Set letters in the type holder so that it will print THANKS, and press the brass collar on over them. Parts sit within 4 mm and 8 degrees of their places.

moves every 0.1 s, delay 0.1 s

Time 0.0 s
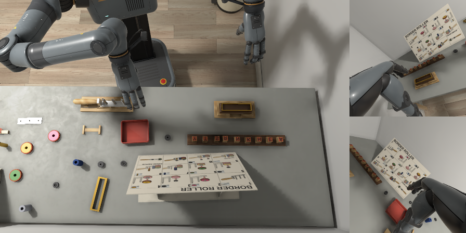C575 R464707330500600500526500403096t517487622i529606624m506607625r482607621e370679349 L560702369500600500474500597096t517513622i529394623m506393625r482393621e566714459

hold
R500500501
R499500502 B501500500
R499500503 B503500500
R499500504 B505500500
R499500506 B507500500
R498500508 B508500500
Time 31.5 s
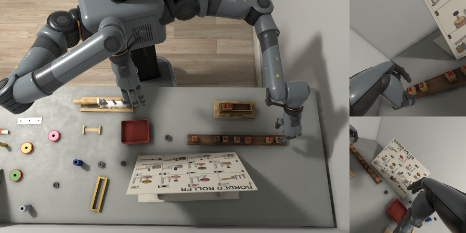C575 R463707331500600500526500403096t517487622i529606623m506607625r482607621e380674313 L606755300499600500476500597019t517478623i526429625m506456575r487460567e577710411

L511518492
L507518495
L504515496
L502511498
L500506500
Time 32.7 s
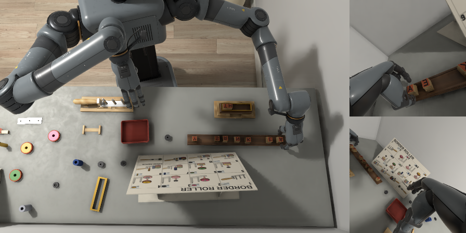C575 R463707331500600500526500403096t517487622i529606623m506607625r482607621e380674313 L612766296500600499475500597019t517478623i526429625m506456575r487460567e575717404

hold
hold
Lt500498500i500502500
Lt500496500i499504500
Lt500496500i499504500
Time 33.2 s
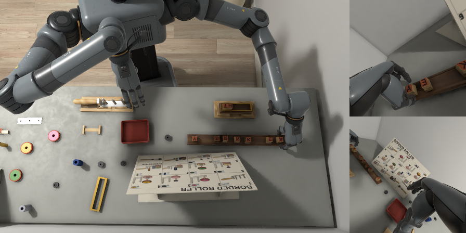C575 R463707331500600500526500403096t517487622i529606623m506607625r482607621e380674313 L611767296500600500476500597018t517477623i526430625m506456575r487460567e575717404

Lt500496500i499505500
Lt500497500i499505500
Lt500497500i499505500
Lt500497500i499505500
Lt500497500i499505500
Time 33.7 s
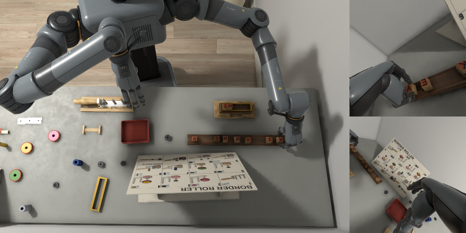C575 R463707331500600500526500403096t517487622i529606623m506607625r482607621e380674313 L611767296500600500476500597008t517472623i525438625m506456575r487460567e575717404

Lt500499500i500501500
Lt501496499i500505498m500500499r500500499
Lt501491498i499509497m500500497r500500497
Lt501487496i499513495
Li499512496m500500497r500500497
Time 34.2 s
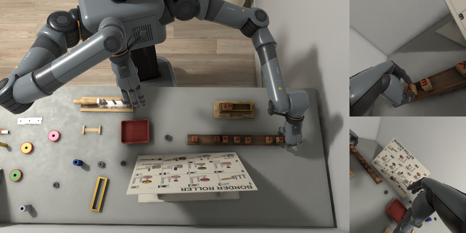C575 R463707331500600500526500403096t517487622i529606623m506607625r482607621e380674313 L611767296500600500476500597006t516471623i525440625m506456572r487460564e575717404

Lt502487497i499512496m500500497r500500497
Lt503488497m500500497r500500497
Lm500500497r500500497
Lt504488497i499513495m500500497r500500497
L500499500
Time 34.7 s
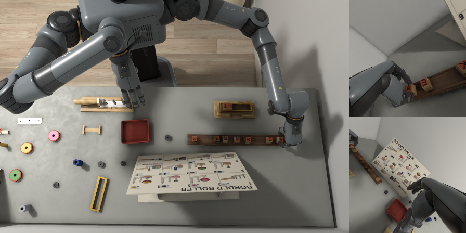C575 R463707331500600500526500403096t517487622i529606623m506607625r482607621e380674313 L611767296500600500476500597005t515470623i525440625m506456568r487460560e575717404

L500497500m500500497r500499498
L500494501
L498490501
L497487503m500499498r500499499
L494484505
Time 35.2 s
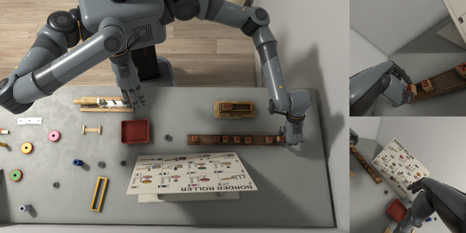C575 R463707331500600500526500403096t517487622i529606623m506607625r482607621e380674313 L611763296500600500476500597005t516470623i525440625m506456565r487459558e576715405

L490483507
L486482511
L482483513
L478485515e503482521
L475487517
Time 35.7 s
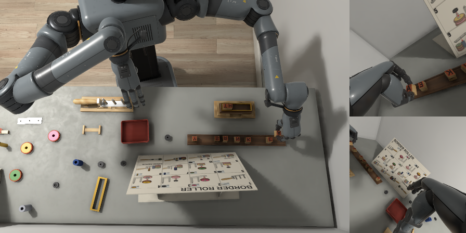C575 R463707331500600500526500403096t517487622i529606623m506607625r482607621e380674313 L603754302500600500476500597006t516470623i525440625m506455564r487458557e578708414

L473490519
L472491520
L472493521
L471494522501500501500
L471497522
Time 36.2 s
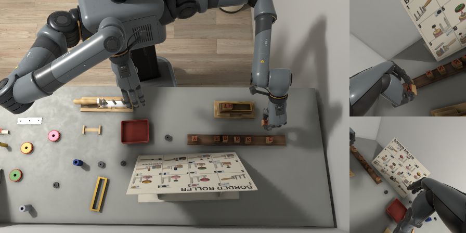C575 R463707331500600500526500403096t517487622i529606623m506607625r482607621e380674313 L589750312500600500476500597006t516470623i525440625m506455564r487458557e577699425

L473499521
L474499520
L475499520
L476501519
L477504518
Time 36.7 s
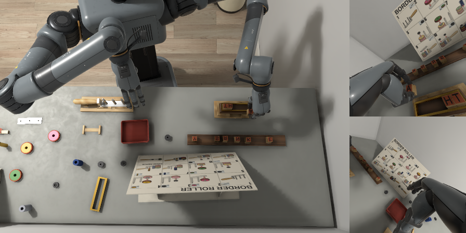C575 R463707331500600500526500403096t517487622i529606623m506607625r482607621e380674313 L574749324500600500476500597006t516470623i525440625m506455564r487458557e574701439

L480505515
L482506513
L486506510
L489507508
L493507504
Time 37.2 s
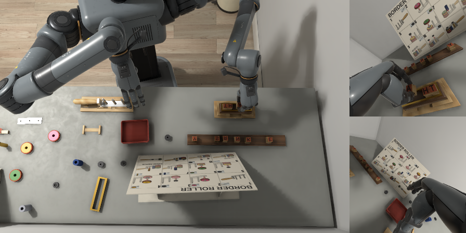C575 R463707331500600500526500403096t517487622i529606623m506607625r482607621e380674313 L565752330500600500476499597006t516470623i525440625m506455564r487458557e571706444

L496506502
hold
L500501500
hold
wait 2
L499502501499498500500
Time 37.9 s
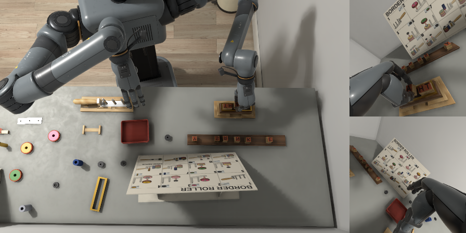C575 R463707331500600500526500403096t517487622i529606623m506607625r482607621e380674313 L564754331499600501476499597006t516470623i525440625m506455564r487458557e571707445

L499504501498497500500t505488497r500499499
L499505501498496501500
L499504501498496501500
L499504501
L499504500
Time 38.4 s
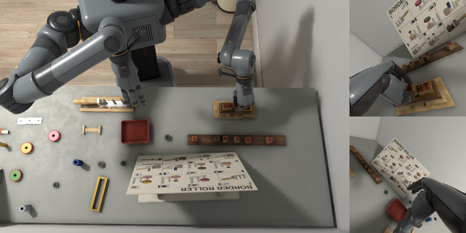C575 R463707331500600500526500403096t517487622i529606623m506607625r482607621e380674313 L564756332499600498470502595006t518471623i525440625m506455564r486457556e569709446

L500504500
L500503500t502487496
L500503501
L500503500
L500504500
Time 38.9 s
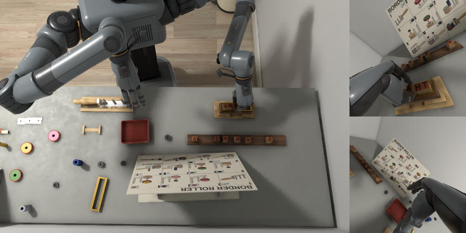C575 R463707331500600500526500403096t517487622i529606623m506607625r482607621e380674313 L563758332499600498470502596006t517470623i525440625m506455564r486457556e569709446

L499505500
L499504500
L499503500
L498502500
hold
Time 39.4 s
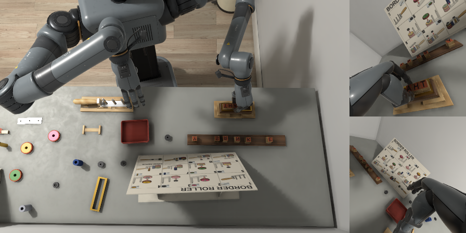C575 R463707331500600500526500403096t517487622i529606623m506607625r482607621e380674313 L563760332499600498470502596006t517470623i525440625m506455564r486457556e569710446

hold
hold
Lt501494499i499506498
Lt501500500i500501500
Lt500501500i500499500
Lt500501500i500498500
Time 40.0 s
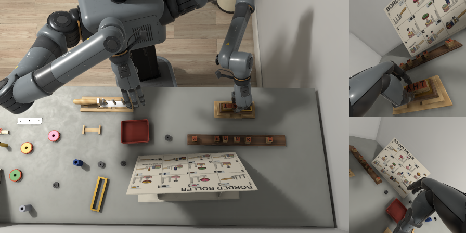C575 R463707331500600500526500403096t517487622i529606623m506607625r482607621e380674313 L563760332499600498470502596009t516472623i525439625m506455564r486457556e569710446

Lt500502500i500498500
Lt500503500i500498500
Lt501508500i501492500m500501504r500501504
Lt501506500i501492500m500500506r500501505
Lt500503500m500500506r500501505
Lm500500506r500501505
